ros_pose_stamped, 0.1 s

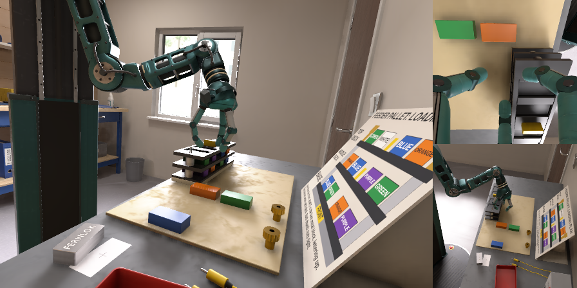R 384 261 132, -2 1 -100, -100 9 2, 55, tips 0 -35 152, 31 18 152, -32 18 153. Base. Camera 799 -158 235, -69 71 -17, 70 71 10
pose: {position: {x: 0.3838, y: 0.2615, z: 0.1320}, orientation: {x: 0.673, y: -0.739, z: -0.012, w: 0.004}}
gripper: {position: 0.0551}
thumb: {thumb_x: 0.0000, thumb_y: -0.0355, thumb_z: 0.1524}
index: {index_x: 0.0308, index_y: 0.0178, index_z: 0.1523}
middle: {middle_x: -0.0316, middle_y: 0.0182, middle_z: 0.1525}
base: {forward: 0.0000, left: 0.0000, turn_left: 0.000}

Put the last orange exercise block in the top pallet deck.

pose: {position: {x: 0.4124, y: 0.2297, z: 0.1070}, orientation: {x: 0.674, y: -0.739, z: -0.006, w: 0.002}}
gripper: {position: 0.0553}
thumb: {thumb_x: 0.0000, thumb_y: -0.0356, thumb_z: 0.1528}
index: {index_x: 0.0307, index_y: 0.0183, index_z: 0.1522}
middle: {middle_x: -0.0320, middle_y: 0.0188, middle_z: 0.1525}
base: {forward: -0.0001, left: 0.0000, turn_left: 0.000}
